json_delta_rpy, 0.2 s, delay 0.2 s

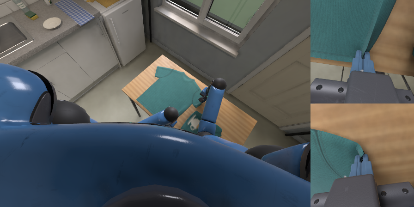R 477 -266 854, 0 0 -100, -52 -85 0, 4. L 251 -35 855, 0 0 -100, -51 -86 0, 5. Base. Camera 83 12 1620, 36 8 -93, 21 -98 0

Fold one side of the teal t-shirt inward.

{"right": {"position": {"x": 0.3, "y": 0.6, "z": 0.0}, "grip": 0.01}, "left": {"position": {"x": 0.1, "y": 0.8, "z": 0.0}, "grip": 0.07}}
